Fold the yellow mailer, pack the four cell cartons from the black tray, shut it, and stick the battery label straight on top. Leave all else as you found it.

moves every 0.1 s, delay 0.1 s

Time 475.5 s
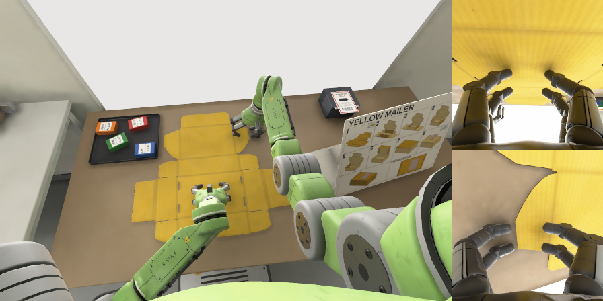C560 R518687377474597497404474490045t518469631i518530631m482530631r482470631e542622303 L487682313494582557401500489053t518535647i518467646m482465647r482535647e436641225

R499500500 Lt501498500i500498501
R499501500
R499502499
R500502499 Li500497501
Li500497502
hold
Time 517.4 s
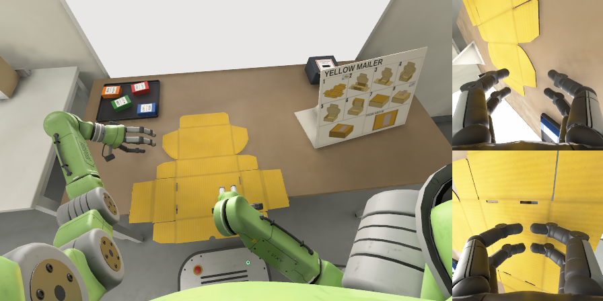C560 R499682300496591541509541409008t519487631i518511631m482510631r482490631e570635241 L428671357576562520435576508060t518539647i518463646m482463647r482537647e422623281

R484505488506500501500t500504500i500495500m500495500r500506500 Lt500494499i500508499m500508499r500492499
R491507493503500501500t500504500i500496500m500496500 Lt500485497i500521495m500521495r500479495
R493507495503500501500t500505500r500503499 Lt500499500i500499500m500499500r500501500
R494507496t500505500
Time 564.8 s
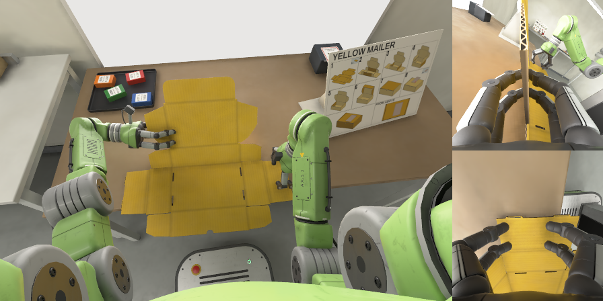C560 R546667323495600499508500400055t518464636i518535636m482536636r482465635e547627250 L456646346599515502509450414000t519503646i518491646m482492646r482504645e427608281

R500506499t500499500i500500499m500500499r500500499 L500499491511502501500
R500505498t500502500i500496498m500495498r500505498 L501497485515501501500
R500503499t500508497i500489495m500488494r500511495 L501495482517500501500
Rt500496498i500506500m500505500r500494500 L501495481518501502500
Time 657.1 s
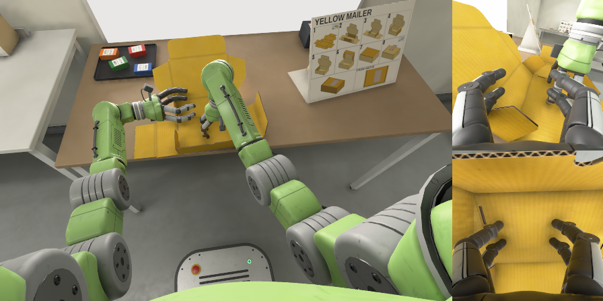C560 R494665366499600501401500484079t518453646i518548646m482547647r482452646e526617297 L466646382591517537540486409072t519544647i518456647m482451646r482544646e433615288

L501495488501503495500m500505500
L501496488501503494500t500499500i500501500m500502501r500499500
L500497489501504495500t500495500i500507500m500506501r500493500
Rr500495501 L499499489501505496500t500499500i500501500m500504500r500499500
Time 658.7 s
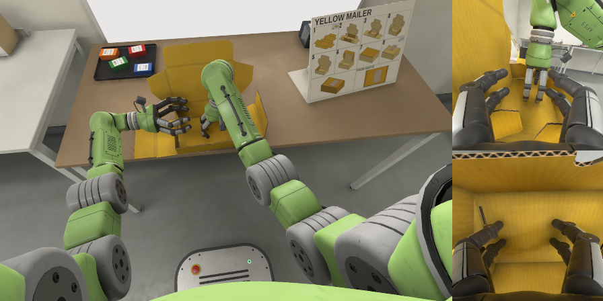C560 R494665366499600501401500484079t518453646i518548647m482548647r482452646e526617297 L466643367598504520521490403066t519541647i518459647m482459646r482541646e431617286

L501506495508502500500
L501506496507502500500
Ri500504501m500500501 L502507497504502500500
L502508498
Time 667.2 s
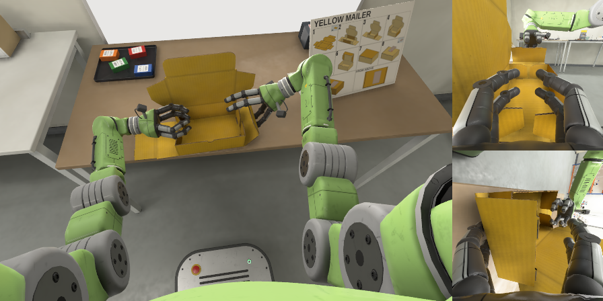C560 R513645368421560486441420490126t518425646i518574646m482574646r482425646e553605300 L466647364599503517517502401025t519521647i518479647m482479647r482521646e430620285

hold
R498500499t500502501i500497500m500497500
R494500499499500501500t500508503i500489504m500489504r500511504
R490500498499500502500t500522505i500469506m500469506r500533507
R490502498t500536505i500448503m500448503r500554504
R492505498t500532502i500451498m500452499r500551500
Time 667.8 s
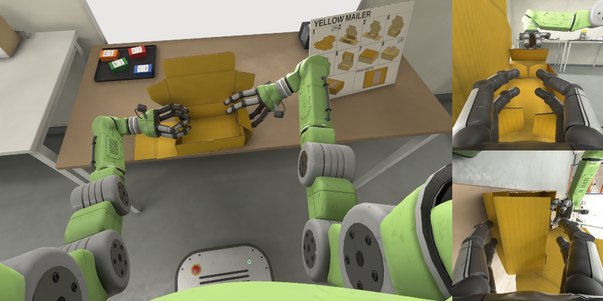C560 R511645367421559486442419490097t519440651i518553652m482554652r482441651e552605300 L466647364599503517517502401025t519521647i518479647m482479647r482521646e430620285

R496506498t500515500i500475497m500476497r500530497
R497505499t500506498i500486492m500487492r500524491
R497504499t500497498i500502496m500502496r500512494 Lr500501501
R497505499t500499497i500511498m500511498r500502496
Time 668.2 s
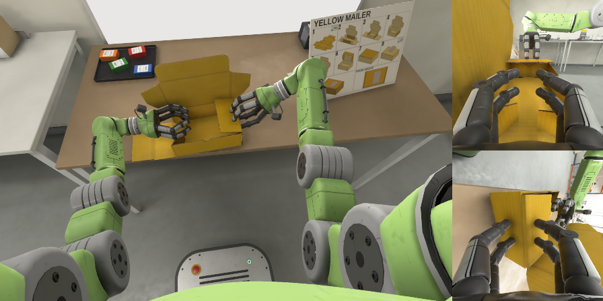C560 R510648367421559486441419491037t519464650i518517646m482517646r482472649e552607299 L465647363598503517517502401025t519521647i518479647m482477647r482524647e430620285

R499506499t500492496i500526501m500526501r500485498 Lr500499500
R501507500t500510497i500506500m500505500r500503498 Lm500501500
R504507501500500503500t500506499i500504500m500503500r500502499 Lr500499500
R506507501500500504500t500499499i500505499m500505499r500497499 Lm500501499r500499500
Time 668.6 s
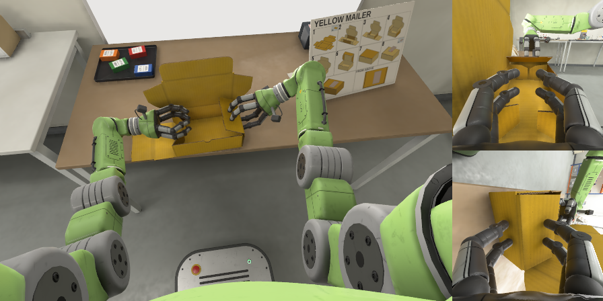C560 R511650367420558486443418490049t519467647i518532647m482532647r482468646e553608300 L466648363598502517517502401025t519521647i518479647m482478647r482522647e431620285

R502506500501500497500t500491500i500509500m500510500r500491500
R497505498502500488500t500499500i500502500m500503500r500498500
R494504498502500483500t500499500i500503500m500502500r500498500
R495504499503500484500t500501500m500499500
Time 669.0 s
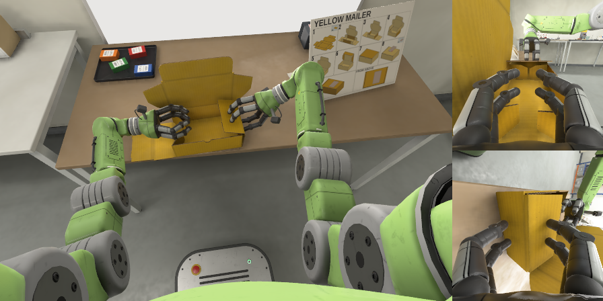C560 R511653367425565487436424489060t519462647i518538647m482539647r482462646e552608299 L465648363598503517517502401025t519521647i518479647m482479646r482522647e430620285

R497503499502500490500r500499500 Lr500500499
Lm500500501r500500499
R501501500
Ri500499500
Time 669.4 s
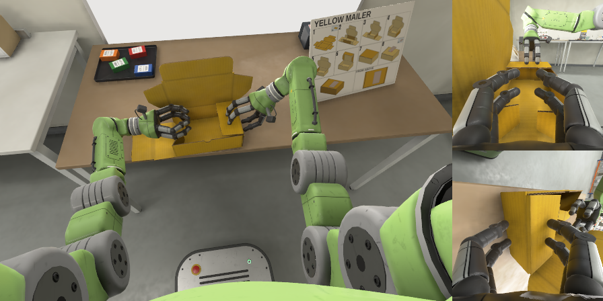C560 R510654367433574488427432488063t519462647i518540646m482539647r482462646e549608297 L466648363598502517517502401025t519521647i518479647m482479647r482521646e430620285

hold
hold
R497501499500499498500t500502499i500497500r500503500
R495503499501499495500t500505499i500494500m500493499r500506500 Lr500501501
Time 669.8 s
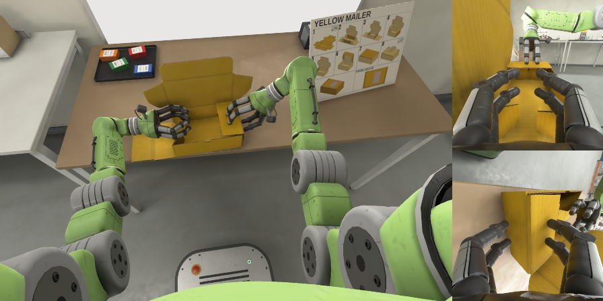C560 R510654367434574488427433488062t519462647i518540646m482539647r482462646e549608297 L466648363598502517517502401025t519521647i518479647m482479647r482521646e430620285

R494504498501499493500t500506499i500491499m500490499r500509499
R495505498502500491500t500506499i500490499m500490499r500509499
R498505499502500489500t500506499i500491499m500491499r500508499
R499505499502500487500t500506499i500493499m500492499r500507499
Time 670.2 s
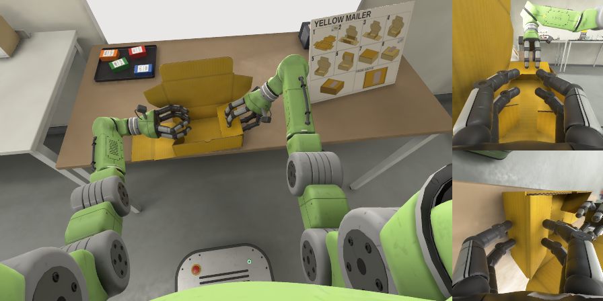C560 R509656367442581489420441486047t519469646i518531646m482531646r482471646e547609297 L466648363598502517517502401025t519521647i518479647m482479647r482522647e431620285

R499505499503500486500t500505500i500493499m500493499r500506499
R499506499503500485500t500504500i500494499m500493499r500505499 Lm500500499
R499506499502500485500t500504500i500494500m500494500r500505500
R500507500502500485500t500504500i500494500m500494500r500505500
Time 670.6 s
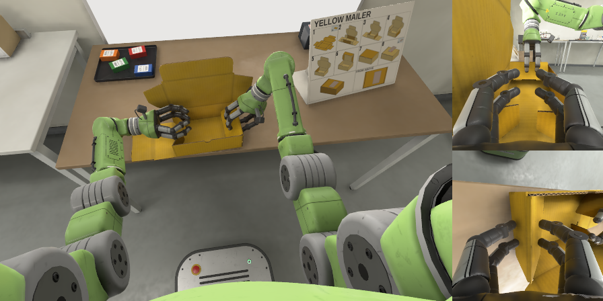C560 R509658367462592493409461484033t519476645i518525645m482524645r482478645e542609295 L466648363598502517517502401025t519521647i518479647m482479646r482521647e431620285

R500506500503500484500t500505499i500493499m500493499r500506499 Lm500499500
R500505499503500483500t500506499i500492498m500492498r500507498
R500503499502500489500t500506499i500491498m500491498r500508498
Rt500506499i500491498m500491498r500509498
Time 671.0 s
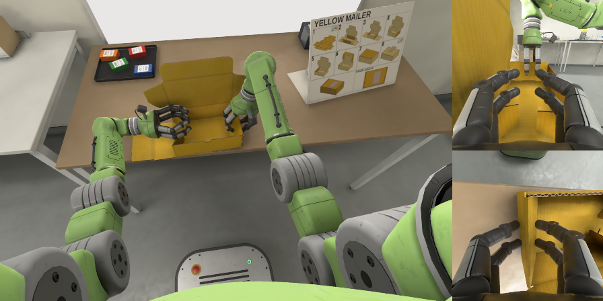C560 R509660367481598496403481483022t519481644i518519644m482519644r482482644e538609295 L466648363598502517517502401025t519521647i518479647m482479646r482521647e431620285

Rt500506499i500491498m500490498r500510498 Lr500500499
Ri500490497m500490497r500511497 Lm500499501
Rt500506498i500489497m500489496r500511496
Rt500507497i500488496m500487495r500512495
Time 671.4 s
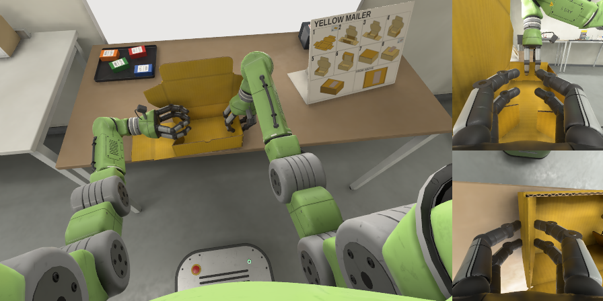C560 R509660367482598497403482483017t519484645i518517644m482517644r482484644e537609295 L466648363598502517517502401025t519521647i518479647m482479647r482521646e431620285

Ri500487495m500486495r500513495
Rt500508497i500486495m500486495r500514495
Rt500509497i500485494m500485494r500516494 Lr500501501
Rt500509496i500484493m500484493r500517493
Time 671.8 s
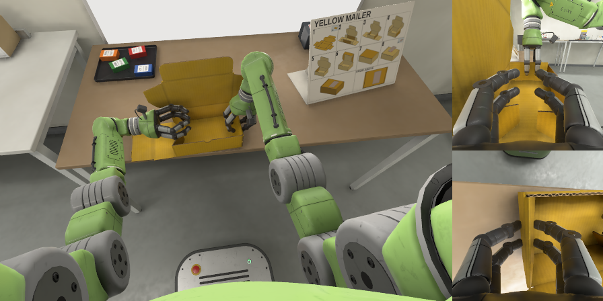C560 R510660367482598497403482483016t519484644i518516644m482516644r482485644e537609294 L466648363598502517517502402025t519521647i518479647m482478647r482521646e431620285

Rt500510496i500483493m500483493r500518493
Rt500511495i500482492m500482492r500519492
Ri500481491m500481491r500520491
Rt500512495m500481491 Lr500499500
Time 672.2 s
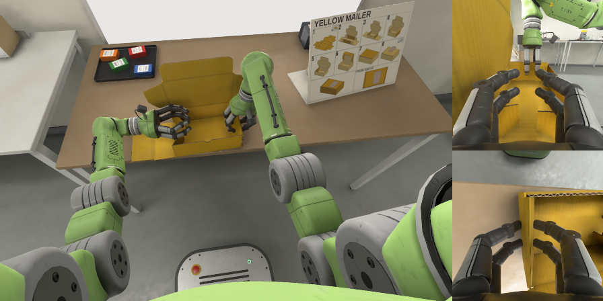C560 R510660367482598497403482483014t518485644i518515644m482515644r482485644e537609294 L466648363598503517517502402025t519521647i518479647m482478647r482522647e431620285

Rt500511496i500482492m500482492r500519492 Lm500500499
Rt500512495i500480491m500480491r500521491
R500501499503500497500t500514493i500477488m500476488r500524488
R501502498508500494500t500515493i500476488r500525488
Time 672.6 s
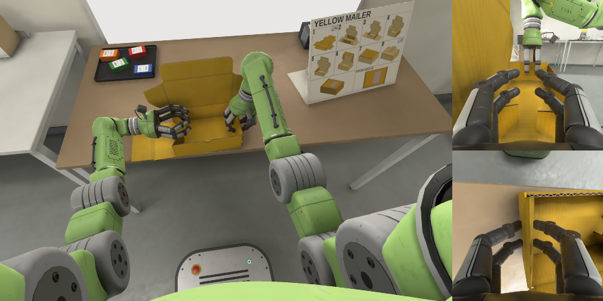C560 R510660367483598497403483483013t519486644i518515644m482515644r482486644e537609294 L466648363598503517517502402025t519521647i518479647m482479646r482521647e430620285

R502503498509500493500t500515493i500475487m500475487r500525487
R502503498508501494500m500475486r500525486
R502503499505501496500t500514494i500475487m500474485r500525486 Lm500499501
Rt500514494i500475487m500474485r500526486 Lr500500499
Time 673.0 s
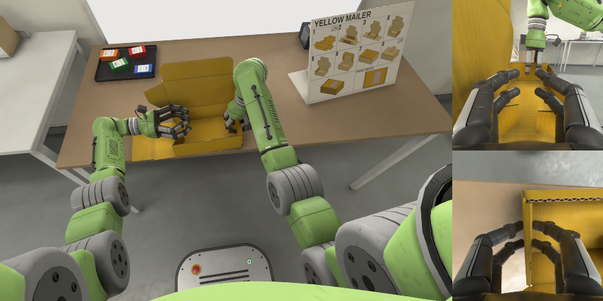C560 R510661367492599508402494482008t518489642i518513642m482512644r482488643e536613289 L466648363598502517517502401025t519521647i518479647m482479646r482521647e431620285

Ri500474487m500473484r500526485
Rt500514493i500473486m500472483r500527484
Rt500515493i500472485m500471482r500528483
Ri500471484m500470480r500529482
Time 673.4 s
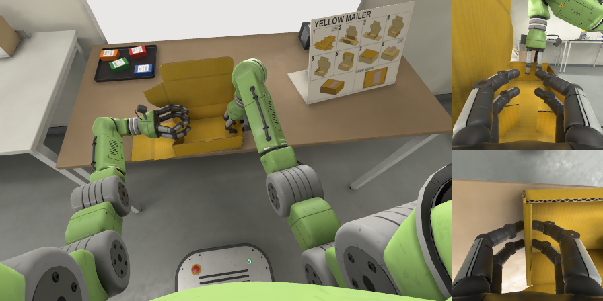C560 R511661367493599508402494482007t518490642i518512642m482512643r482489643e536613289 L466648363598502517517502401025t519521647i518479647m482479647r482521646e431620285

Rt500516492m500469480r500529481
Rt500517492i500470483m500468479r500530481 Lr500501501
Rt500517491i500469482m500467478r500531480
R501503499501500499500t500518491i500468481m500467477r500532479
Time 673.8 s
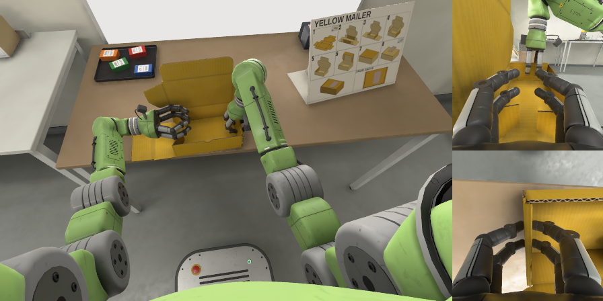C560 R511661367493599508402495482006t518490642i518512642m482511643r482490643e536613289 L466648363598502517517502401025t519521647i518479647m482479647r482521646e431620285

R501504499
R501505499501500499500
R501507499501500499500
R501508499501500498500 Lm500500499
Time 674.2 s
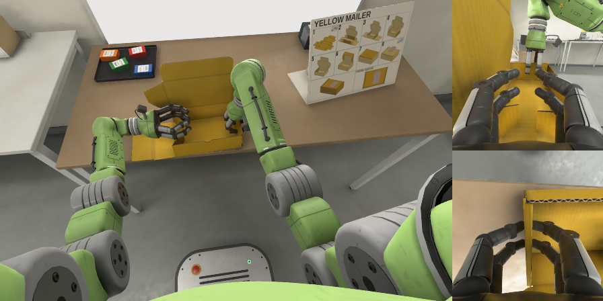C560 R511661367495599509402496482005t518491641i518511642m482511643r482490642e536613289 L466648364598502517517502401025t519521647i518479647m482479647r482521647e431620285

R501509499
R501509499501500499500
hold
Rt500515493i500470482m500468477
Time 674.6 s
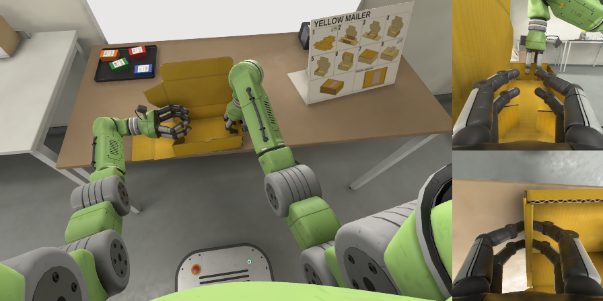C560 R511662367497600509402499482003t518492641i518510641m482510642r482491642e535613289 L466648364598502517517502401025t519521647i518479647m482479647r482521647e431620286

hold
Lm500500501
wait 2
R500506499
R500504498t500512494i500475486m500472481r500526484
R500501498t500505498i500489496m500487494r500512495 Lr500500499
R500499499t500499500i500500501m500500501r500501500
R500493499i500501500m500501500r500499500
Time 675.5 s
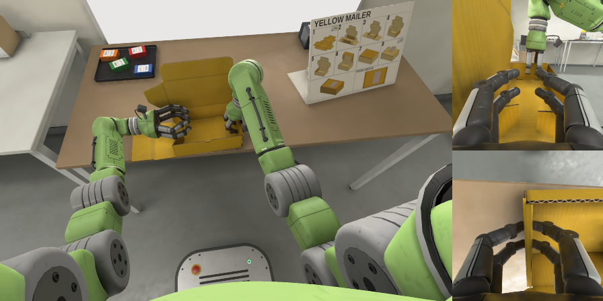C560 R511662367497600509402499482003t518491641i518510641m482510643r482491642e535613289 L466648364598502517517502402025t519521647i518479647m482479647r482522647e430620285

R500487499t500499499i500501499m500501499r500499499 Lm500499500
R500487500t500499500i500500499m500501499r500500499
Rt500496500i500502499m500503499r500496499
Rt500488503i500510502m500511501r500488502 Lr500500501
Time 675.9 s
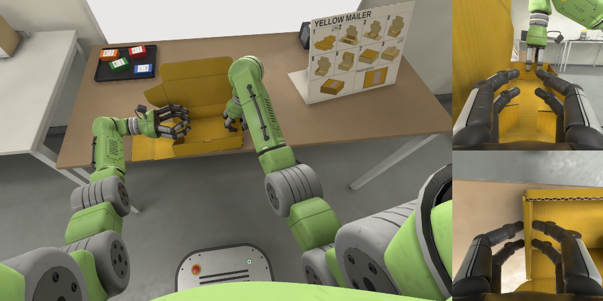C560 R511658366497599510402499482011t518488641i518515643m482514644r482487643e535612289 L466648363598503517517502402025t519521647i518479647m482479647r482521646e431620285

Rt500486504i500513503m500514502r500485503 Lr500501501
Rt500490504i500513504m500513503r500489504 Lm500499499
Ri500510503m500505502r500495502
Rt500498501i500507502
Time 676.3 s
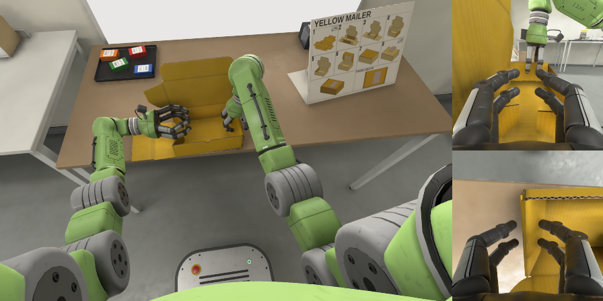C560 R511657367497599510402499482038t518474645i518528646m482527646r482474646e535611289 L466648363598502517517502401025t519521647i518479647m482479647r482521647e431620285

Lm500499500
Ri500500501
R501501500499500502500t500504500i500495499m500499500r500504500
R502502501495500506500i500494499m500499500 Lm500499501
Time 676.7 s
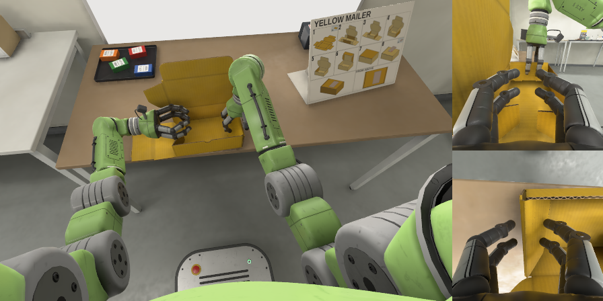C560 R511657367497599510402498482046t518473646i518534648m482529647r482473646e535611289 L466648363598502517517502401025t519521647i518479647m482479646r482522647e431620285

R502503501492500509500t500508500i500494499m500501500r500504500
R502504501491499511500t500504500i500499499m500501500r500504500e507496514
R503504501492499511500t500504500m500499500r500504500
R503505501495500511500t500504501m500499500r500504501
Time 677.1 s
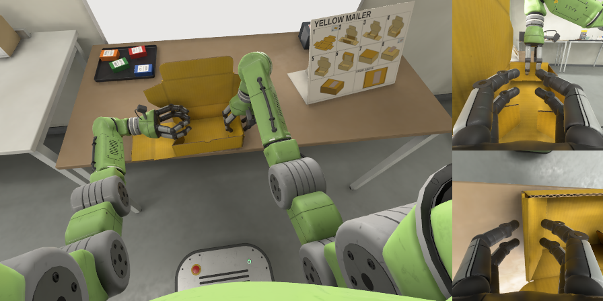C560 R511658367485599500403485483035t518480646i518530647m482529647r482477646e538609293 L466647363598502517517502402025t519521647i518479647m482478647r482522647e431620285

R502506500497500511500m500499500r500504500 Lm500501500r500499500
R502506499498500510500t500504500r500505500
R502505500498500509500t500506500r500506500
R502504500499500507500t500506500m500499500r500505500
